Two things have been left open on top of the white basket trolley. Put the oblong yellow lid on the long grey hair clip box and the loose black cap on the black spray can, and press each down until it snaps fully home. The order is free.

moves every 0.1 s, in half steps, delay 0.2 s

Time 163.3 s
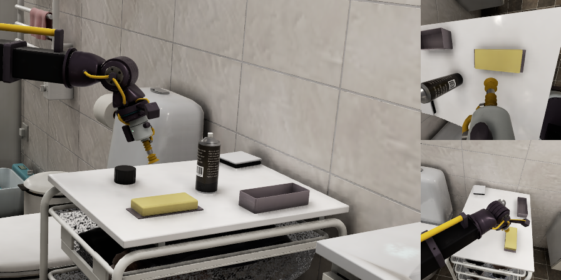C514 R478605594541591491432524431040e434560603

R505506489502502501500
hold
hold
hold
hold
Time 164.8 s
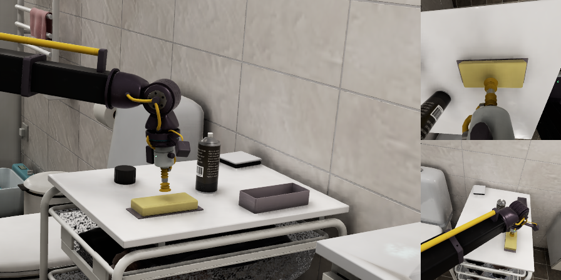C514 R485618591504600499425502434000e458568597

R500518500501500503500
R500512500
hold
hold
R505484503
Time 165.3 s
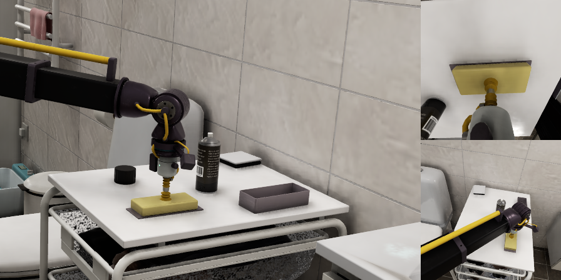C514 R485621591500600500425500434000e460571596

R513460505
R535438511
R558432518500498500500
R579440526
R587450528500498500500
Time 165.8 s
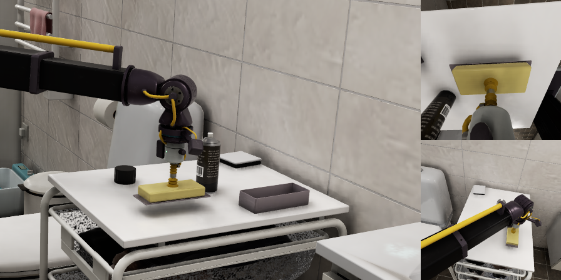C514 R492611593500600500425500434000e467562598

R591462528
R595470530500498500500
R596478532
R597484531501498498500
R597490531
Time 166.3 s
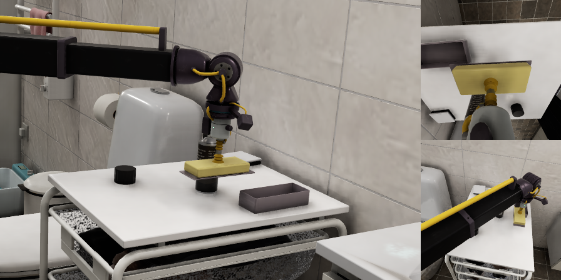C514 R516601601500600500426500433000e491553604

R595496530500498500500
R581500525500498500500
R565504522
R546504516
R530504511
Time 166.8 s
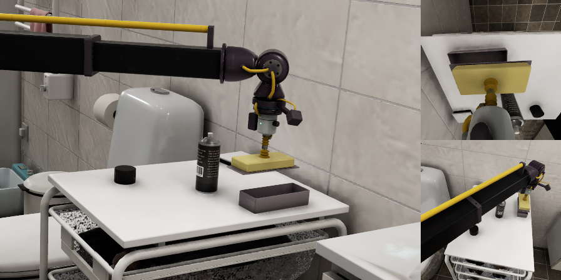C514 R538600608500600500427500431000e513552610

R516504504500498500500
R508502502
hold
hold
hold
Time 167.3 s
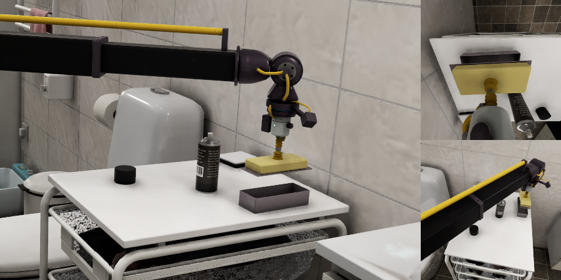C514 R542601610500600500428500431000e517553612

hold
hold
R500518500
R501536498
R503544499
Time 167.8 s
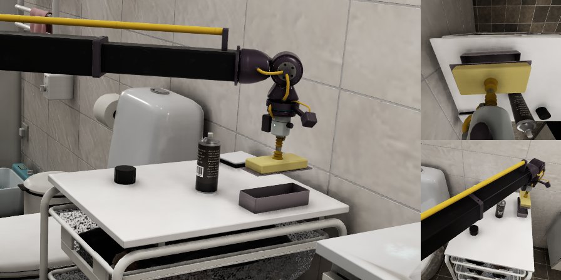C514 R542602610500600500428500431000e517554612

R500540500500502500500
R500532500
R500526500
R500522500
R500520500
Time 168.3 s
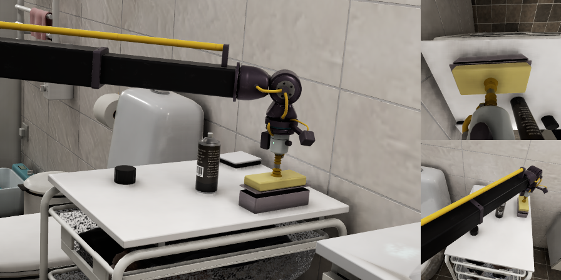C514 R543612609500600500427500431000e518563612

R500520500
R500526500
R500530500
R500532500
R500530500
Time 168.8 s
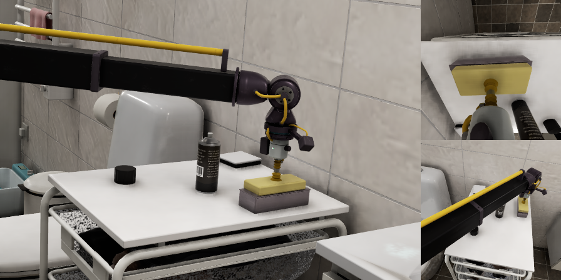C514 R543614609501600500427500431000e518565612

R500528500
hold
hold
R500512500
R500500500
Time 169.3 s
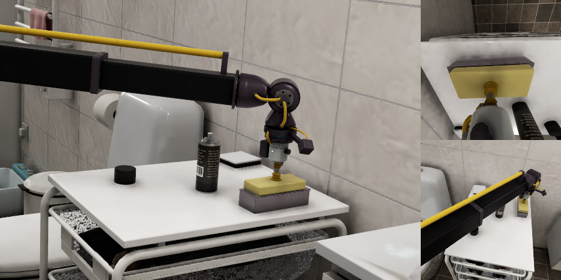C514 R543615609501600500427500431000e518566612

R500492500
R500488500
R500486500
R500492500
hold
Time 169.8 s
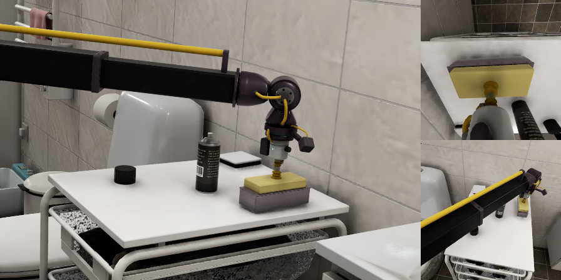C514 R543613609500600500427500431000e518564612

hold
hold
R500508500
R500514500
R500514500
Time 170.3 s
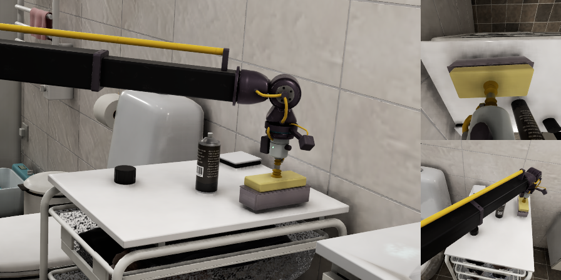C514 R543613609500600500427500431000e518564612

R500506500500500500530
hold
hold
hold
hold
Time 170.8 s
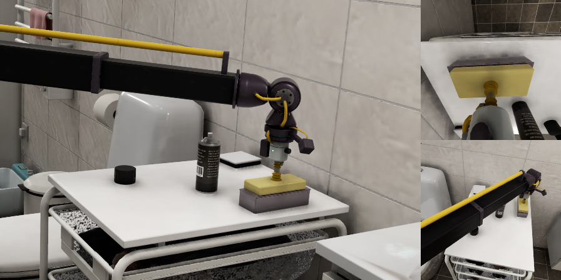C514 R543615609500600500427500431040e518566612

hold
hold
hold
R496480500501500498500
R490452502501500494500
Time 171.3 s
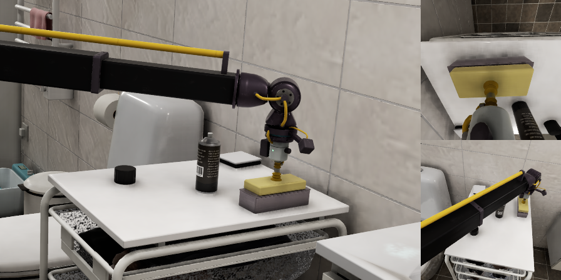C514 R543615609500600500427500431040e518565612

R471424508500500482500
R453410512500500473500
R432410520501500467500
R419424522500500464500
R407442525500500464500
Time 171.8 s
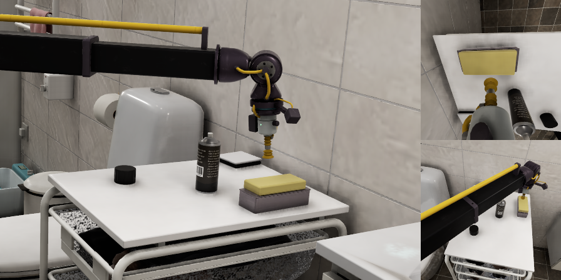C514 R536598611514599500428511431040e507553613

R399454527500500469500
R393468529501500480500
R393478531
R393488529
R391496530
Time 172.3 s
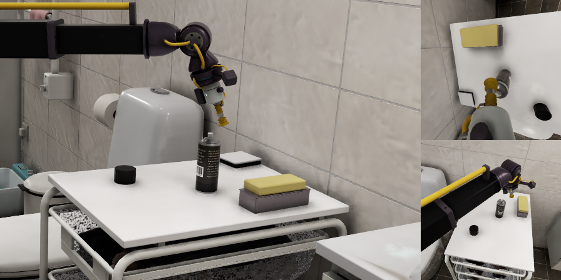C514 R507585619539592501433529432040e464543620

R389508529
R391516530
R393526529
R395534530
R399544527
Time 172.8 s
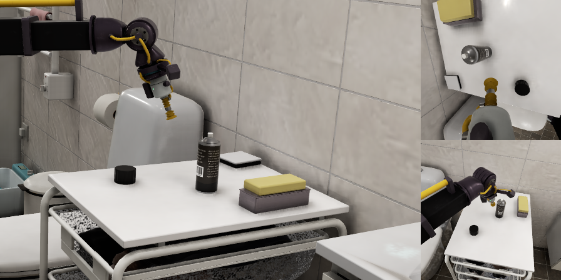C514 R479588627539592501433529432040e435545627

R405552524
R423552519
R443546516
R463536511
R477524506
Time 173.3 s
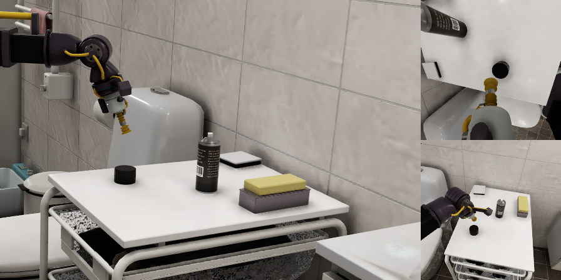C514 R457600633539592501433529431040e413556632

R487516504
R495508502
R497504501
hold
hold
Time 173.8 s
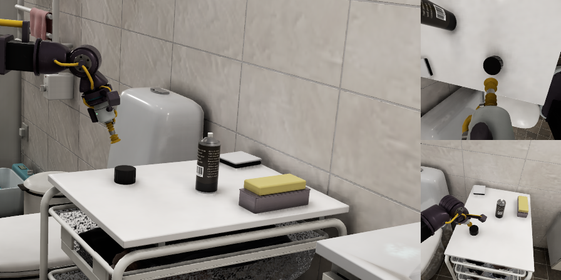C514 R453604634538592501433528431040e410559633

hold
hold
R507508499500500509500
R516520499499500520500
R523532498499500529500
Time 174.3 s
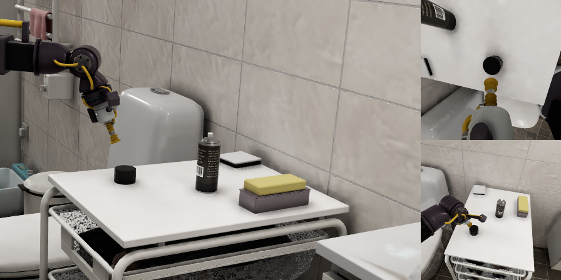C514 R453605634536593501432527431040e411559633

R522538500499500533500
R519542498500500536500
R516542499501500534460
R509532500500500527500
R502524501500500518500
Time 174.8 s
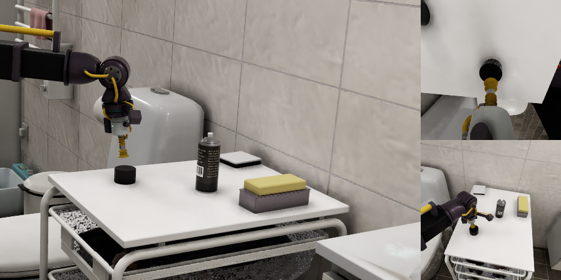C514 R459615634509600500428506431040e430565633

R500520500500500509500
R500518500
R500512500
hold
hold
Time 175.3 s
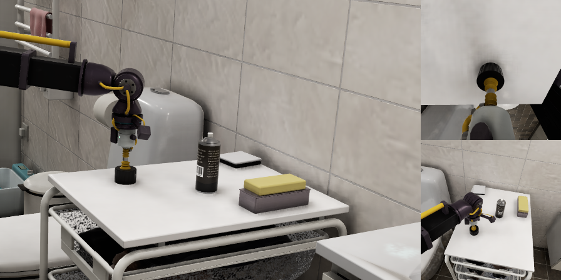C514 R459619634500600500427500431000e434569633

R503480499
R505452498
R513420497
R524402496
R538400495
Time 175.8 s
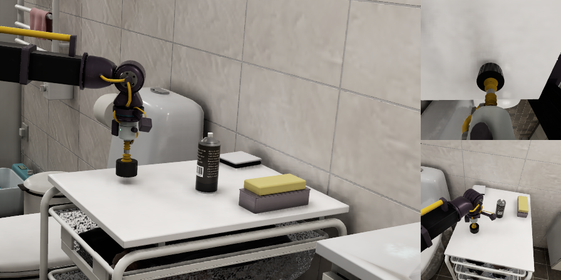C514 R460610634500600500427500431000e435561633

R548402493
R560410492
R570416490
R580426489
R587434488
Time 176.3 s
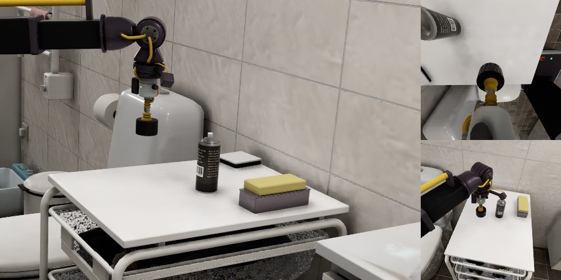C514 R474585632500600500427500431000e449540631

R594446487
R597458486
R587474488
R570488490
R550498494
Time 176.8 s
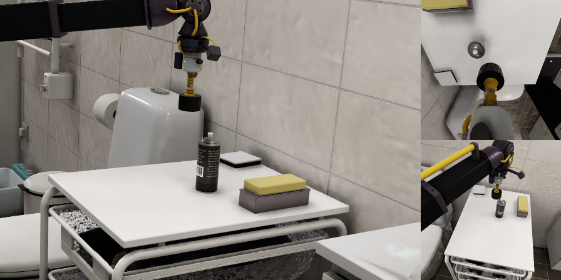C514 R498572628500600500427500431000e473528629

R532502494
R518502496
R510502498
hold
hold
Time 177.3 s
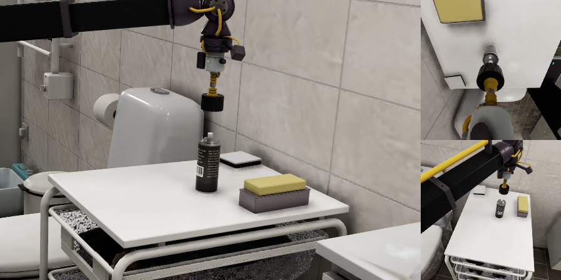C514 R506572627500600500427500431000e481528627

hold
hold
hold
R500518500
R498536499
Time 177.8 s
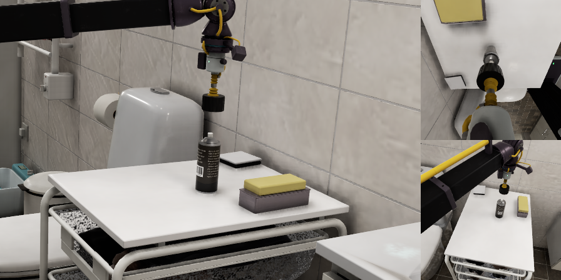C514 R506572627500600500427500431000e481528628

R498550499
R497554501
R499552502
R500540500
R500532500
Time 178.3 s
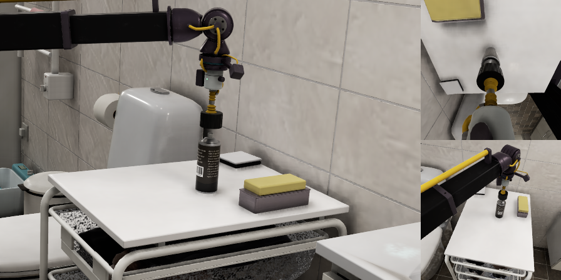C514 R506584627500600500427500431000e481539628

R500526500
R500520500
R500518500
R500520500
R500526500
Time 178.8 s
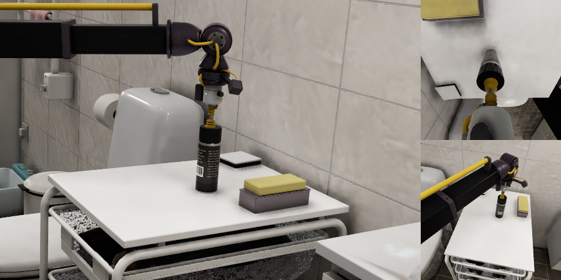C514 R506590627500600500427501431000e481544628

R502530501
R502530501
R500528500
R500526500
hold
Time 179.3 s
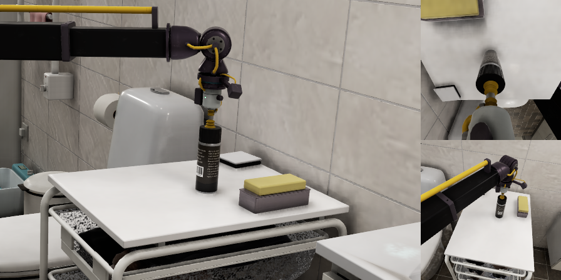C514 R506592627501600500427501431000e481546628

hold
R502512501
R502500501
R500492500
R500488500
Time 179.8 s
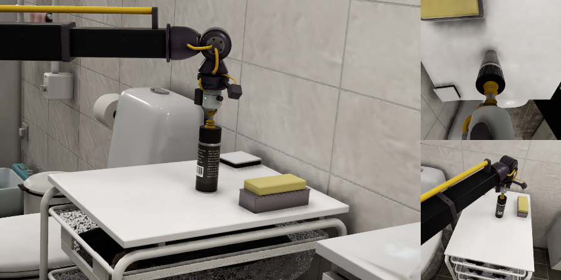C514 R506592627500600500427500431000e481546628

R498488499
R500492500
hold
hold
hold
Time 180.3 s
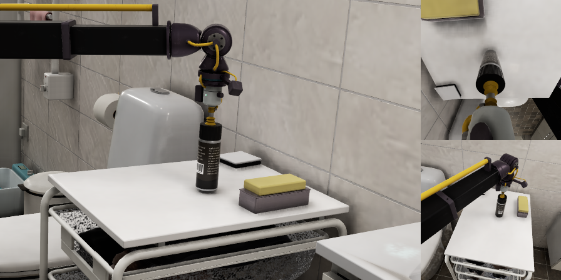C514 R506590627500600500427500431000e481544628

R500506500
R500514500
R500512500
R500506500500500500530
hold
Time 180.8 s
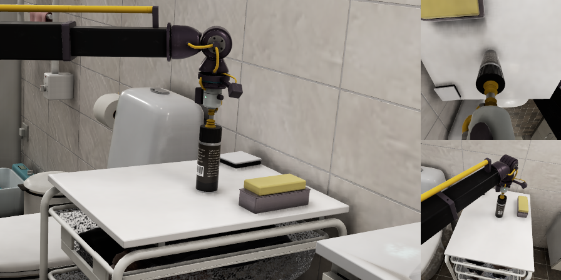C514 R506592627500600500427500431000e481545628

hold
hold
hold
hold
hold
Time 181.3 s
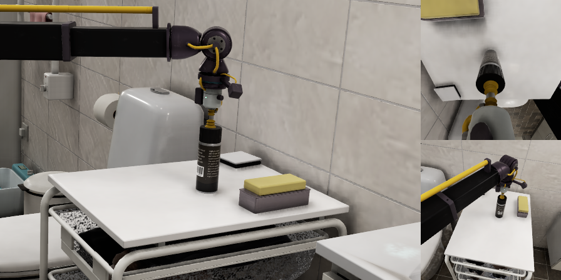C514 R506592628500600500427500431040e481545628

hold
R496484498
R489462499499500497500
R475440501500500487500
R459426502499500475500
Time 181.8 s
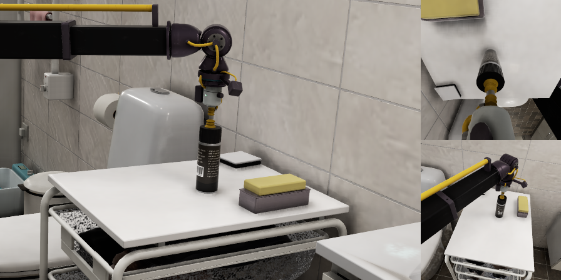C514 R505589627501600500427501431040e480542628

R440426499500500469500
R430436501499500466500
R421448501498500468500
R419458502500500469500
R430474501499500475500
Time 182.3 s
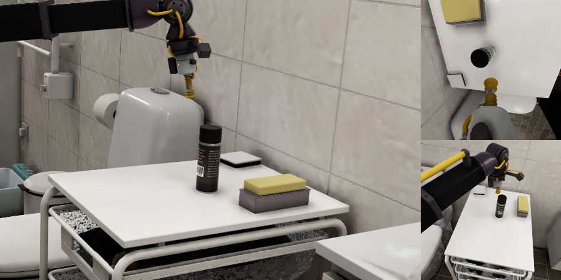C514 R492573628524597500429517431040e459531628

R448486501500500482500
R472496502500500491500
hold
hold
hold
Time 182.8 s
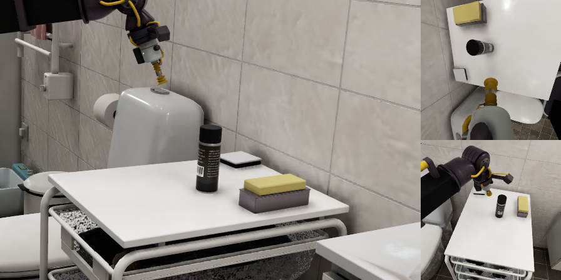C514 R478568628540592499433529431040e434528628

hold
hold
hold
hold
hold
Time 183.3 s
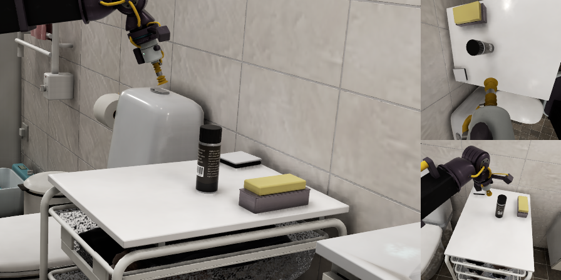C514 R478568628540592499433529431040e434528628

hold
hold
hold
hold
hold
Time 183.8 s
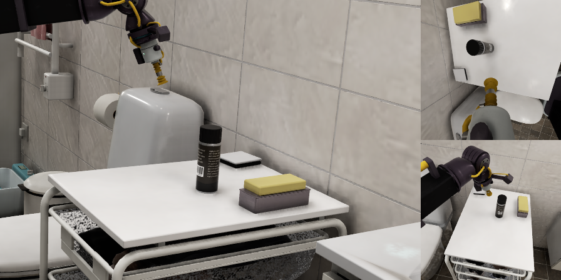C514 R478568628540592499433529431040e434528629

hold
hold
hold
hold
hold
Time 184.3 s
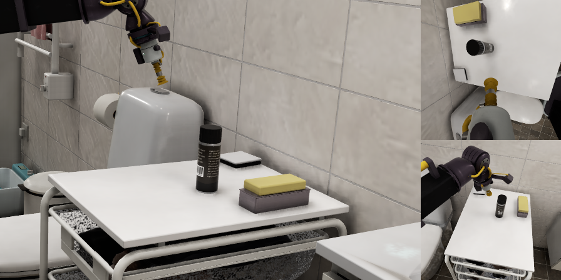C514 R478568628540592499433529431040e434528629

done
